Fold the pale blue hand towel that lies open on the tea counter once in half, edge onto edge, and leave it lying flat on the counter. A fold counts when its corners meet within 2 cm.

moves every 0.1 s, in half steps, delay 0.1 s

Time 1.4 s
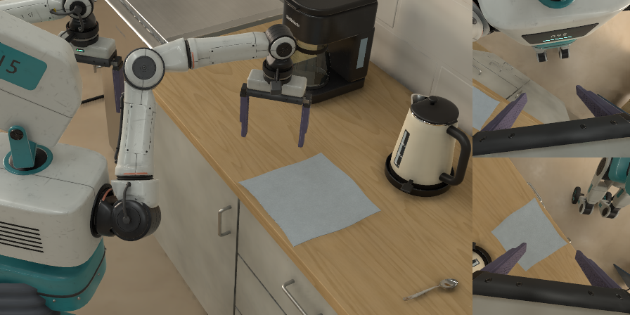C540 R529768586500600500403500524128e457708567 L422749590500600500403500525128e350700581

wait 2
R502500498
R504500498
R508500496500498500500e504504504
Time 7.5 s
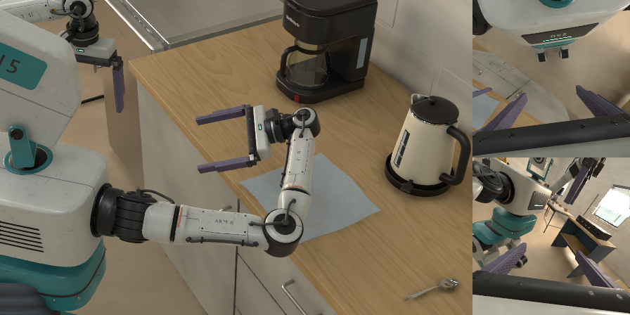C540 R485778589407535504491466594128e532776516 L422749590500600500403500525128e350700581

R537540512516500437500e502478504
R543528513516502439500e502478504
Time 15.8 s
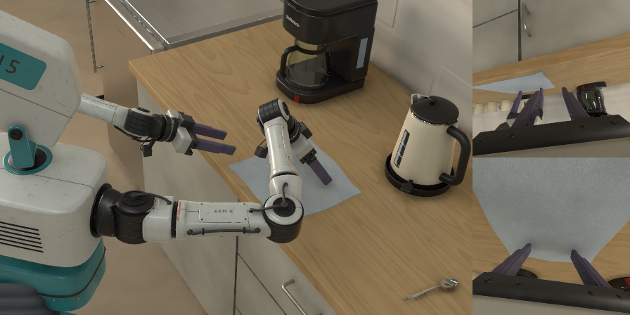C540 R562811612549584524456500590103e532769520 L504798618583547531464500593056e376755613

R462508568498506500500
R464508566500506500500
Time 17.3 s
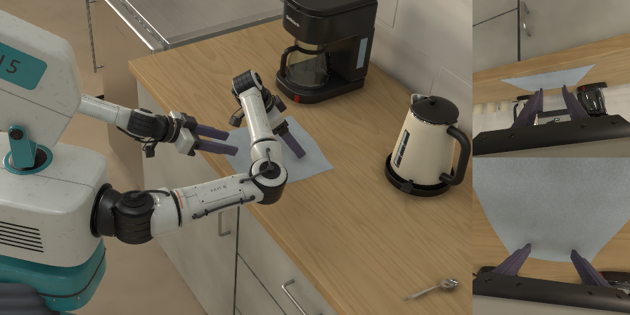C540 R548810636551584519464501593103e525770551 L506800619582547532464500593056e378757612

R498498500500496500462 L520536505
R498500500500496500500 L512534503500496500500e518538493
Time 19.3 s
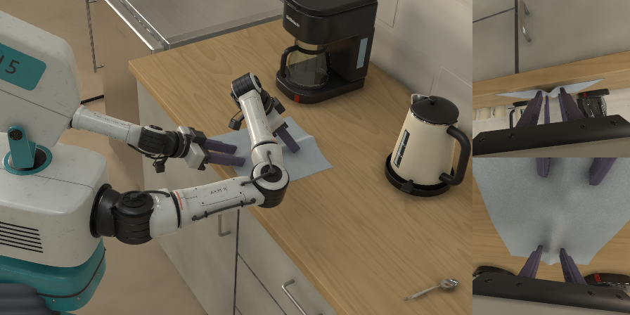C540 R547811635550584522460500592044e526771548 L511810619581546536460500592039e383768610

R498510498498500502490 L498512500498500504490
R496510498498500502490 L498512498500500504492
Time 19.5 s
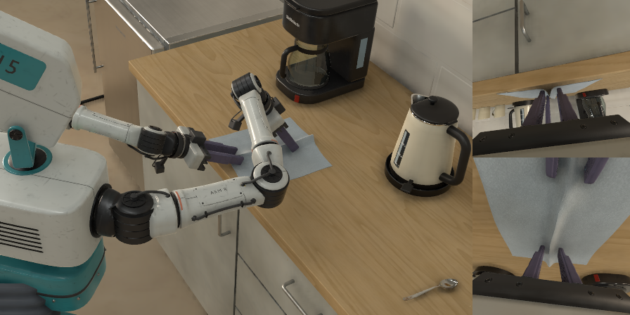C540 R547811635550584522459500591034e526771548 L510810619581546536460500592031e383768610

R496510498498500502490 L496514498500500502490
L496512498498500502500
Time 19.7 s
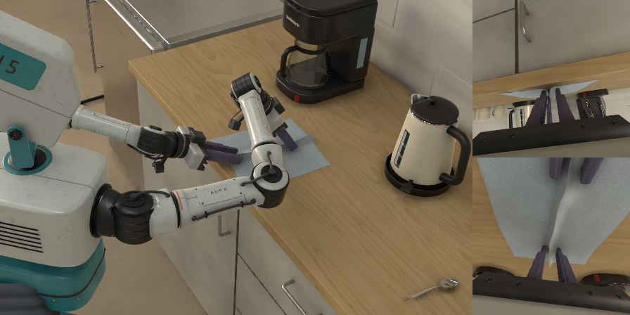C540 R547811635550584522459500591024e526771548 L510810619581546536460500592023e383768610

R498510498498500500492 L496514500498500504492
L496514500498500504500
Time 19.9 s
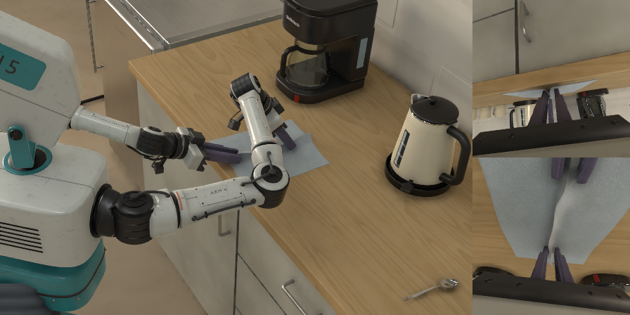C540 R546811635550584522459500591016e526771548 L510810619582545536460500592017e382768610

R498510498498500502495 L494514500498500504495
R496510498
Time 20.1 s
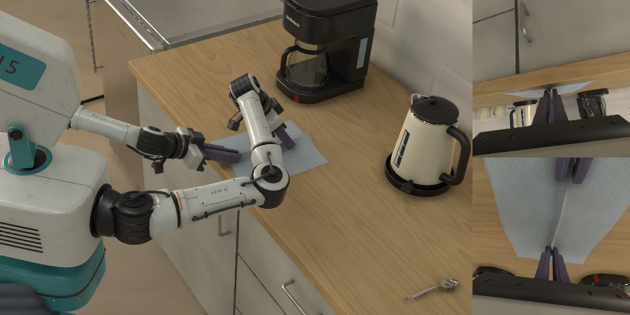C540 R546811635550584522459500591007e526771548 L510810619582545536460500592008e382768610

L494514500
hold
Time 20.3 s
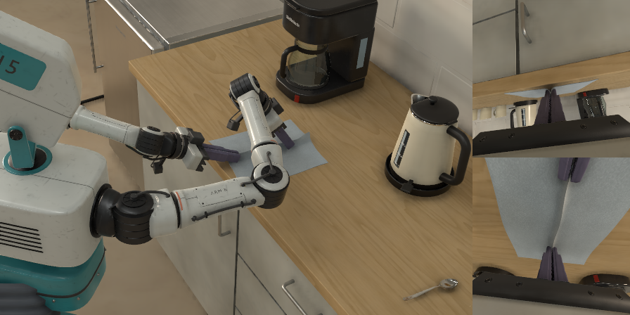C540 R546811635550584522459500591002e526771548 L510810619582546535461500592003e382768611

R496510498
L496514500
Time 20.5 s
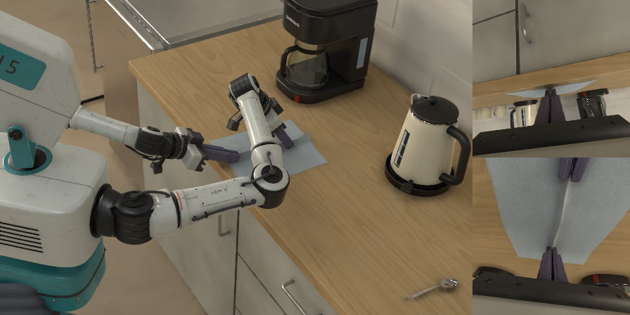C540 R546811635550584522459500591002e526771548 L509810618582546535460499592003e382768611

hold
R500510500
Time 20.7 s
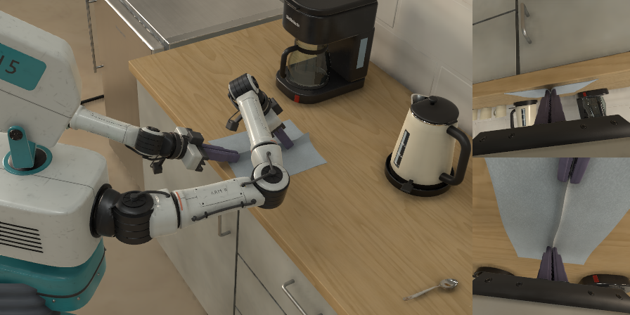C540 R545811634550584522459500591002e526771548 L509810618582546535460499592003e382768611

hold
R500508500 L498512500
R500502500 L498506500
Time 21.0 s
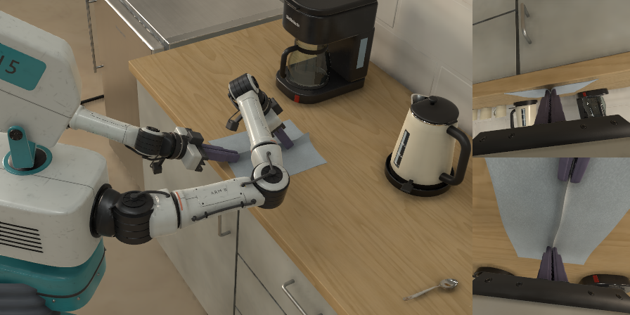C540 R545811634550584522459500591002e526771548 L509810618582546535460499592003e382768611

R500496500 L498498500
R500492500 L498494500
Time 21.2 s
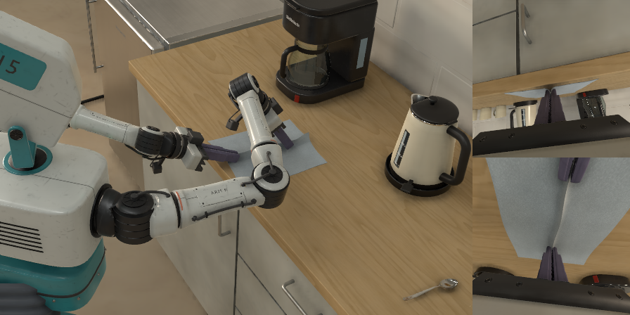C540 R545811634549584522459500591002e526771548 L509810618581546535460500592003e382768611

R500488500 L500490500
R500480500 L500482500498498500500
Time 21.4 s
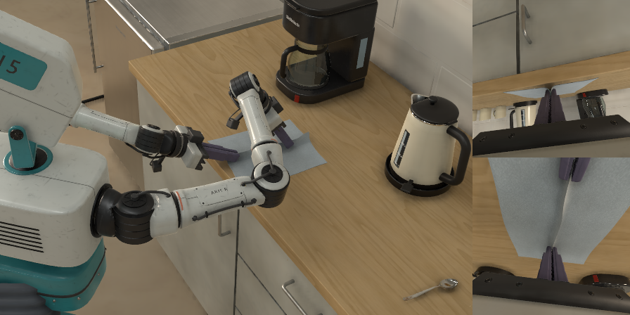C540 R545810634549584522459500591002e526771548 L509809618581547535460500592003e382767611

R500470502 L500472500496498500500
R500458502500500498500 L500458500496498500500
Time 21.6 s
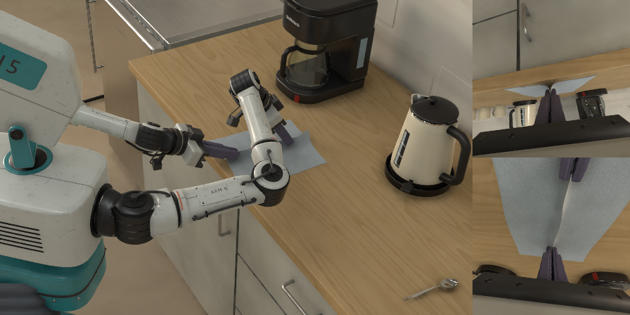C540 R545808634549585522459500591002e526770548 L509807619580548535459500591003e382765611

R500446502498500498500 L502446502496498500500
R502434502498500498500 L502434502496498498500
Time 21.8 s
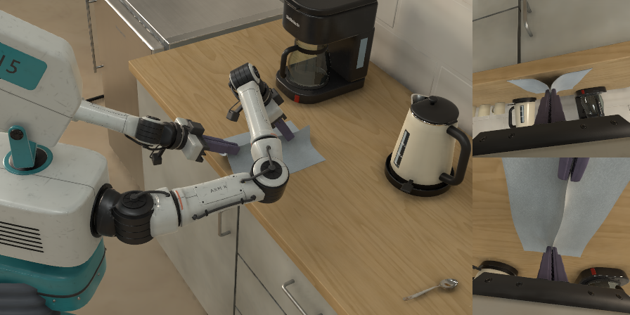C540 R545803635550584521459501591002e525768549 L509802619580548535459502591003e382763611

R502424504498498498500 L502426502496498496500
R500424506 L502424504496498496500
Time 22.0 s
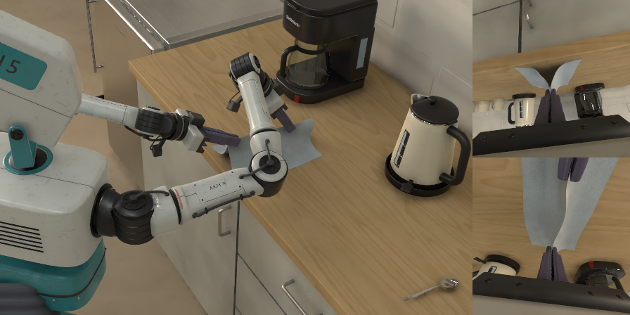C540 R546795635550584521459502591002e524765551 L509794619580548535458503591003e382758610

R498428508498498498500 L500428506496498498500
R493444514 L495442512496498498500
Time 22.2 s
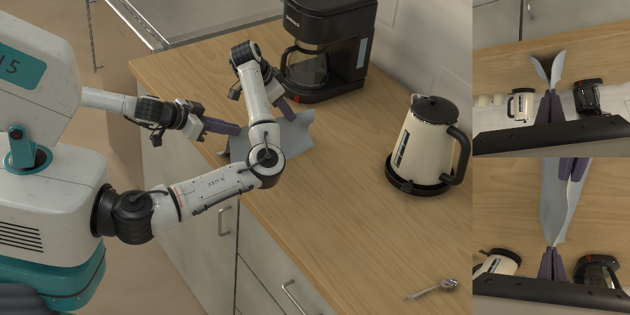C540 R545787636550584521458502591002e523762553 L509786619581548535458505590003e381754610

R489458521500498498500 L491458521
R489476525500498498500 L489476523498498498500
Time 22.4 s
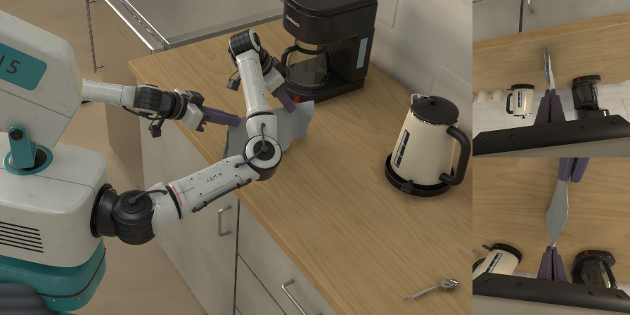C540 R544781637550584521458503591002e521758556 L509780621580548535457507590003e381751609

R491488521 L491488519
R493496512 L495496510
